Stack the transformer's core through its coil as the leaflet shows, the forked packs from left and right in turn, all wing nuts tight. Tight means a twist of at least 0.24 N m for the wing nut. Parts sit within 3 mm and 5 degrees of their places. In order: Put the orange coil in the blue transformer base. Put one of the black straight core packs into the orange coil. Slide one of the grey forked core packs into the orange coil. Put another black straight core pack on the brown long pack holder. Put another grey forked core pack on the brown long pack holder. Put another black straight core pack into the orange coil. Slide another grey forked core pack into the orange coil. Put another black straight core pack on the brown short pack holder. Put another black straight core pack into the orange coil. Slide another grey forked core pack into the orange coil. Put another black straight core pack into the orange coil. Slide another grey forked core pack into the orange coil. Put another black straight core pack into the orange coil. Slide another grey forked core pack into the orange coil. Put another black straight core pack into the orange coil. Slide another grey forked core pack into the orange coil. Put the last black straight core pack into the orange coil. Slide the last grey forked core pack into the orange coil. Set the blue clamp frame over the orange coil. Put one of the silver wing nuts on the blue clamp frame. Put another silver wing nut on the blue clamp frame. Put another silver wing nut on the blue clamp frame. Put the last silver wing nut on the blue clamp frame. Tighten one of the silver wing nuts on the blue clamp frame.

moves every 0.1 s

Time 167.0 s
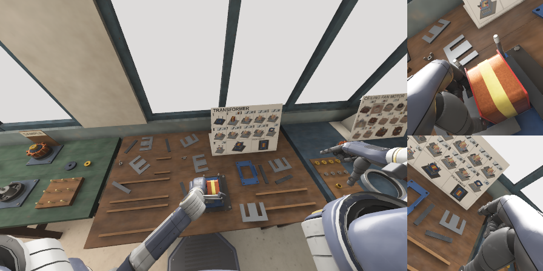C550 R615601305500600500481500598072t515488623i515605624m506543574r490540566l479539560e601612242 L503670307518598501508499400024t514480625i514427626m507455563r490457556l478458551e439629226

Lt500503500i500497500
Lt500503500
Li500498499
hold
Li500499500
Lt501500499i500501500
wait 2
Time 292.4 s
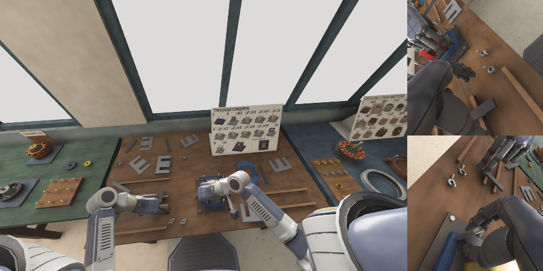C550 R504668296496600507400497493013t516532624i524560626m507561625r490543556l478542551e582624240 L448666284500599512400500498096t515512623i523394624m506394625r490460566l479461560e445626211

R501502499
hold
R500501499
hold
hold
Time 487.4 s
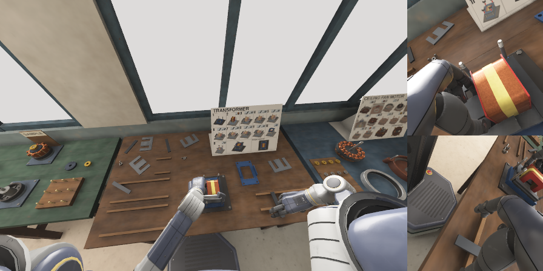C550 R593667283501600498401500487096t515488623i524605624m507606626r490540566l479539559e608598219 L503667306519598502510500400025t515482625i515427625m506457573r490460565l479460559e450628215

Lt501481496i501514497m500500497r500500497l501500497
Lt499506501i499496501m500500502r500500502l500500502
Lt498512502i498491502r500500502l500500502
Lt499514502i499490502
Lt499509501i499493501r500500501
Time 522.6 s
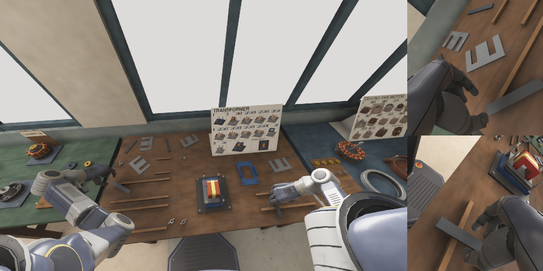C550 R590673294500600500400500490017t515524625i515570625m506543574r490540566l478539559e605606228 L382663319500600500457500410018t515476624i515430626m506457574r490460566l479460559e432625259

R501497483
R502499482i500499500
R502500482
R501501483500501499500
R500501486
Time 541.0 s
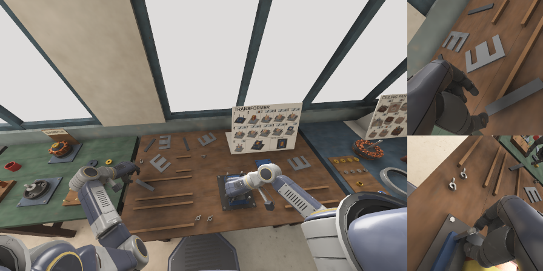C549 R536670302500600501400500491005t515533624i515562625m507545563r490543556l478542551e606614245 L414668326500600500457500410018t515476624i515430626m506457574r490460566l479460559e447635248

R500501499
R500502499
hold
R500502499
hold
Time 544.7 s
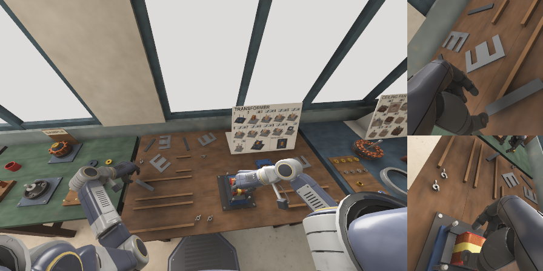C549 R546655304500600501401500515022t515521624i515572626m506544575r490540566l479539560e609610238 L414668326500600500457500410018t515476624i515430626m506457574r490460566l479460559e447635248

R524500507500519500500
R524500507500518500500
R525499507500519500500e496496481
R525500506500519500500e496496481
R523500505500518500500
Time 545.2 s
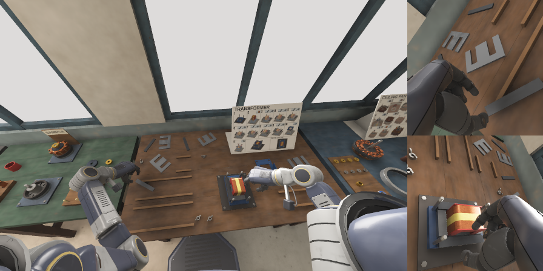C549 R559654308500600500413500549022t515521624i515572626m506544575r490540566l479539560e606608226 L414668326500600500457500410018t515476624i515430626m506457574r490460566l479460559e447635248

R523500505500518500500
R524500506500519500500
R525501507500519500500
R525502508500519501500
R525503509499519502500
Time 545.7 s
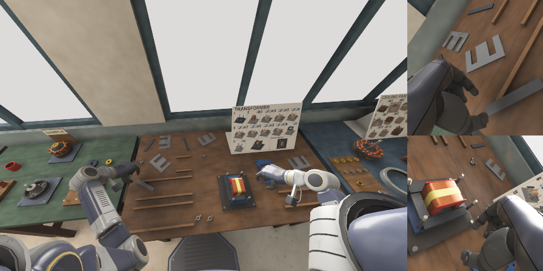C549 R573654313498600500436499577022t515521624i515572626m506544575r490540566l479539560e601609219 L414668326500600500457500410018t515476624i515430626m506457574r490460566l479460559e447635248

R526504510499518501500
R526504510500518501500
R526504509500519501500
R525504509500519502500
R526504509500519502500
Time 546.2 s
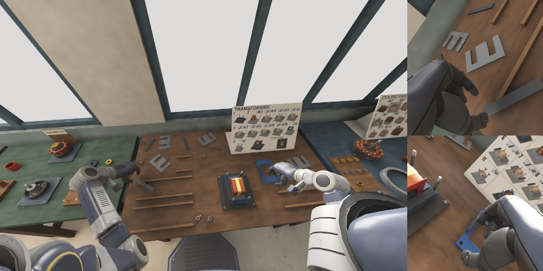C549 R587656318495600500467498594022t515521624i515572626m506544575r490540566l479539560e596613218 L414668326500600500457500410018t515476624i515430626m506457574r490460566l479460559e447635248

R526504508500519501500
R526504508500518501500
R526504508499518502500
R525504509499518502500
R526505509500519501500
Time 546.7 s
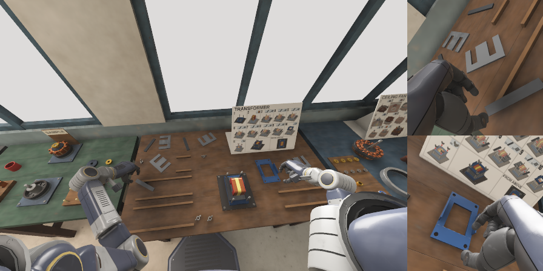C549 R602658324491600501502499600022t515521624i515572626m506544575r490540566l479539560e593617221 L414668326500600500457500410018t515476624i515430626m506457574r490460566l479460559e447635248

R525505509500519501500
R524505510500519501500
R524505512500519501500
R524507513501518501500
R523509515502518501500
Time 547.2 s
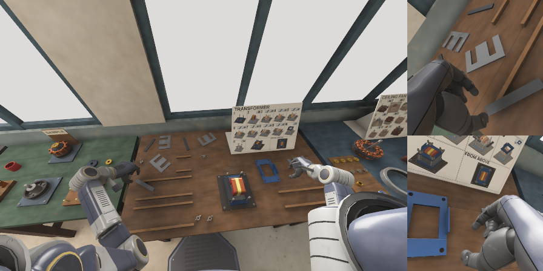C549 R616661330489599505537500593022t515521624i515572626m506544575r490540566l479539560e592621228 L414668326500600500457500410018t515476624i515430626m506457574r490460566l479460559e447635248

R523509515502519501500
R523509514501519502500
R523510514501519501500
R523510514502519501500
R522509515502518501500
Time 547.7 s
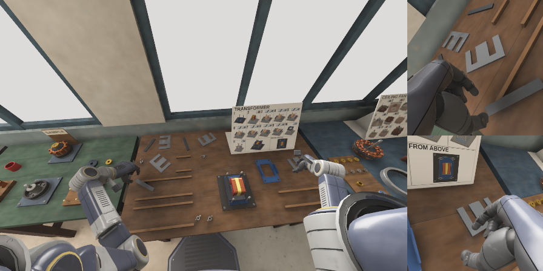C549 R629667339488599511568500574022t515521624i515572626m506544575r490540566l479539560e592623238 L414668326500600500457500410018t515476624i515430626m506457574r490460566l479460559e447635248

R521509515502518501500
R521509515502519501500
R522509515502519501500
R523508515501519501500
R522508515501518501500
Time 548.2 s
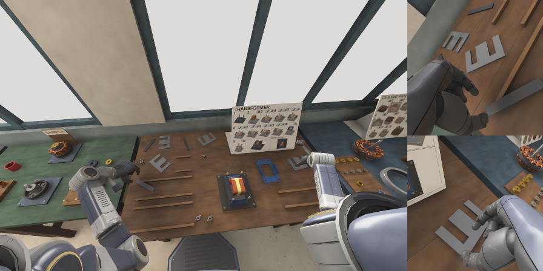C549 R641671348490598517589501546022t515521624i515572626m506544575r490540566l479539560e596622250 L414668326500600500457500410018t515476624i515430626m506457574r490460566l479460559e447635248

R520508514502517501500e512490524
R518508513502515501500e514487522
R514505510501512500500e512487518
R509502506501508500500e508490513
R504501502501504500500e504495507
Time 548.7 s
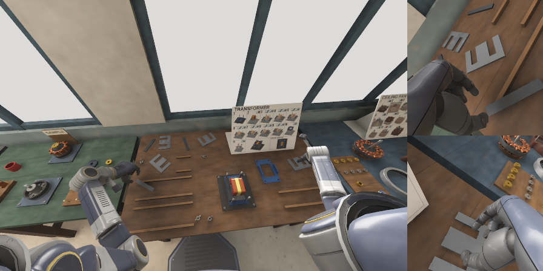C549 R649675354493597522597502525022t515521624i515572626m506544575r490540566l479539560e602616260 L414668326500600500457500410018t515476624i515430626m506457574r490460566l479460559e447635248

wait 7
R499499499
hold
hold
hold
Rt500499500i499502500
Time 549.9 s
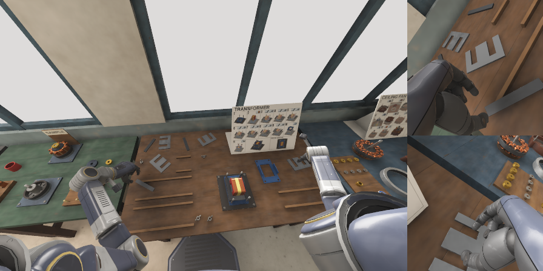C549 R649674354493597522597502525022t515521624i515572626m506544575r490540566l479539560e602616261 L414668326500600500457500410018t515476624i515430626m506457574r490460566l479460559e447635248

Rt500492501i499510501
Rt500481502i499522501
Rt500473500i500527499
Rt501475498i501522497
hold
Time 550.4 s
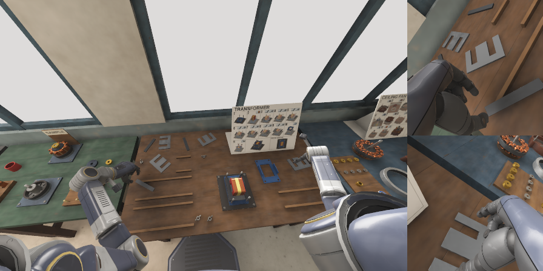C549 R649674354493597522597502525066t515492624i515603625m506544575r490540566l479539560e602616261 L414668326500600500457500410018t515476624i515430626m506457574r490460566l479460559e447635248

Rt500493498
hold
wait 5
R499502499t500509501i500496501
R499505500t500516501i500488501
R499507500499500500500t500515499i500488501
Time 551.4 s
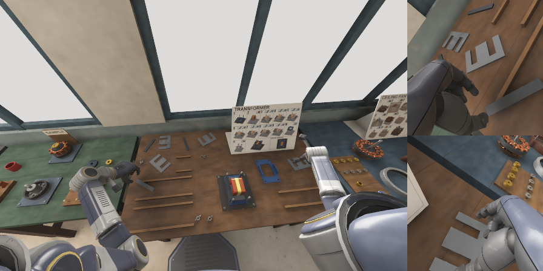C549 R649676354493597522597502524055t515499624i515595626m506544575r490540566l479539560e602616261 L414668326500600500457500410018t515476624i515430626m506457574r490460566l479460559e447635248

R498508500t500512494i500491499
R498509500t500512486i499491489
R498509499t501511485i500489484
R498508499t501510488i501490484
R499507499t501505494i502491491
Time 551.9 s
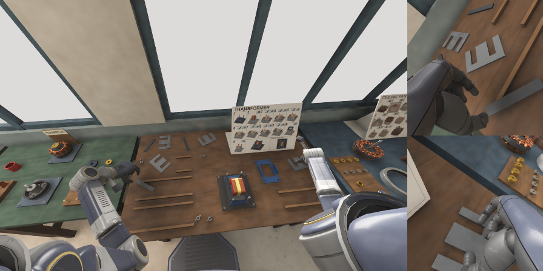C549 R648680354493598521597502524028t516518607i516578609m506544575r490540566l479539560e602617262 L414668326500600500457500410018t515476624i515430626m506457574r490460566l479460559e447635248

R500505499t500505498i500497497
R500503499i500496499
R500502499m500500499
Ri500498500m500499500
Ri500498500m500500499
Ri500500501m500500501
R499500499i500501500m500501500
R499501499i500501500m500500501
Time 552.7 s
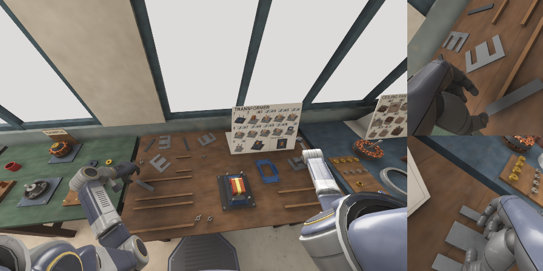C549 R648682354493598521597502525022t516521606i517573608m506544574r490540566l479539560e601617263 L414668326500600500457500410018t515476624i515430626m506457574r490460566l479460559e447635248

R499503499
R499504500
R499504500
R500503499m500500499
R500503499
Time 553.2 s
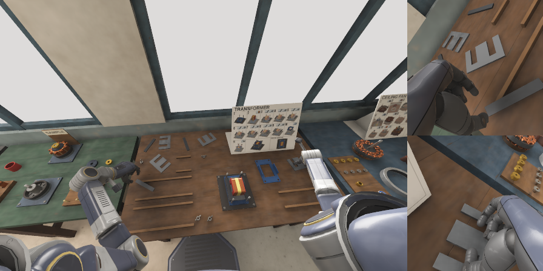C549 R648683354493598521597502525022t516521606i517573608m506544575r490540566l479539560e601617263 L414668326500600500457500410018t515476624i515430626m506457574r490460566l479460559e447635248

R500504499
R499504499
R499504500
R499503500
R500502499
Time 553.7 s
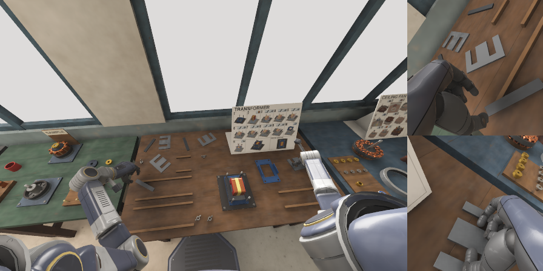C549 R648685355493598521597502525022t516521606i517573608m506544574r490540566l479539560e601617264 L414668326500600500457500410018t515476624i515430626m506457574r490460566l479460559e447635248

hold
R499501499
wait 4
R500501499
R499502499
R499502500
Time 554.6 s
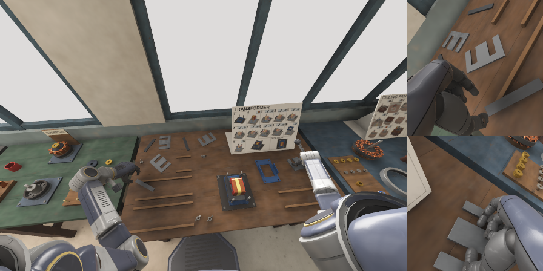C549 R648686354493598521597502524022t516521606i517573608m506544574r490540566l479539560e601617264 L414668326500600500457500410018t515476624i515430626m506457574r490460566l479460559e447635248

R499503500
hold
Rt501499500
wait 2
R499502499t501505500i501495500
hold
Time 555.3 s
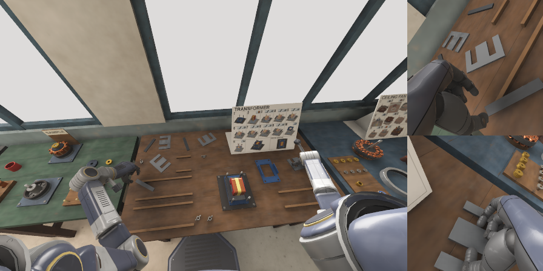C549 R648686355493598521597502525020t517522606i517571608m506544574r490540566l479539560e601617265 L414668326500600500457500410018t515476624i515430626m506457574r490460566l479460559e447635248

hold
Rt500501499i500498499
Rt500504499i500495498m500500498r500501498l500501498
Rt500508498i501492497m500500497r500500497l500500497
Rm500500497l501500497
Rt501509498i502491497m500500497r500500497l501500498
Rm500500497r500500497l501501498
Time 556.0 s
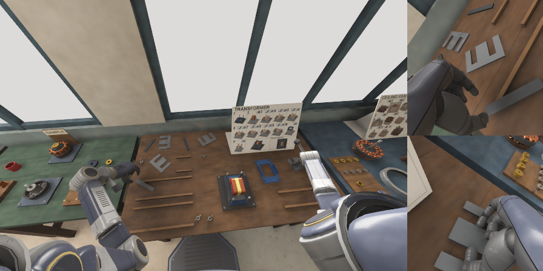C549 R648686355493598521597502525020t517522606i517571607m506544570r490540562l479539556e601617265 L414668326500600500457500410018t515476624i515430626m506457574r490460566l479460559e447635248

Ri501491497m500500497l500500498
Rm500500497r500500497l500500498
R500497499
R499490498m500500497r500501497l500501498
R500485493501501500500
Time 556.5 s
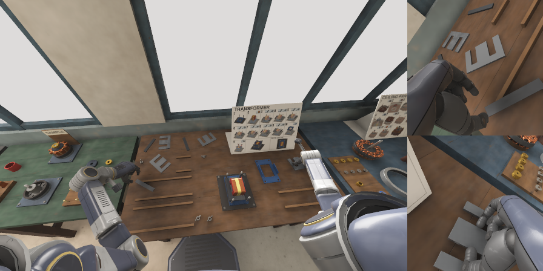C549 R648684354493598521597502524020t517522607i517570608m506544566r490540558l479540553e601617264 L414668326500600500457500410018t515476624i515430626m506457574r490460566l479460559e447635247

R501488482501502500500m500500497l500501498
R501493473500502500500
R500497469500503500500t500507497i501494498m500501498r499501499l500501499
R500499468500503500500i501493498l500501499
R501499468500503500500i501494498r500501499
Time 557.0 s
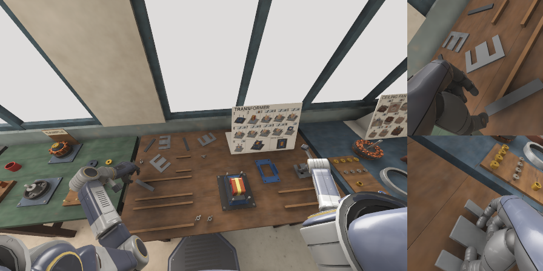C549 R649681339494597522598502519020t517523607i517571608m506545563r490542557l478542551e597621251 L414668326500600500457500410018t515476624i515430626m506457574r490460566l479460559e447635248

R501498468500503500500i501493497r500501499
R502498467500503500500t500508497i502492496r500502499
R502499467500503500500t500509497i502491496e481509480
R502500467500503500500e479509482
R501500468500503500500e480508483
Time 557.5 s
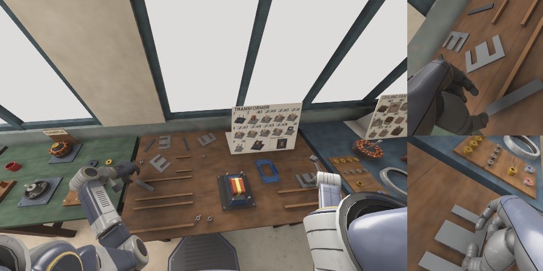C549 R650681322495597522599502513009t517530605i518563605m506545563r490543556l478542551e587626239 L414668326500600500457500410018t515476624i515430626m506457574r490460566l479460559e447635248

R501502468t500506499i500495499e480507485
R501501470499502500500i500497500
R499500508500500500500t500498502i499499503m500499512r500497510l501497509
Rt501499502i500499503
Rt500502502i500498503
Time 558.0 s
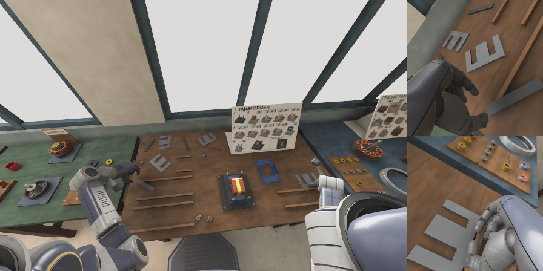C549 R650681319496597522599502512005t518532606i518560608m506543573r490540565l479539559e584628237 L414668327500600500457500410018t515476624i515430626m506457574r490460566l479460559e447635248

Ri500496501r500500503
Rt500504500i501495500
Rt500504500i501494500
Ri501495500
Ri500496500
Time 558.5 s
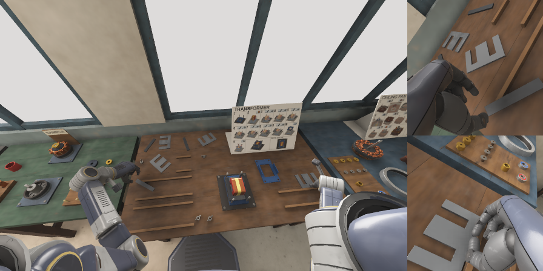C549 R650680319496597522599502512000t517538607i519553608m506544574r490540566l479539560e584628237 L414668326500600500457500410018t515476624i515430626m506457574r490460566l479460559e447635248

Rt500492500i498511500
R499500502t499484500i497518499
R498500505i498518499
R498501507t500490501i499511499
R497501508t500496500
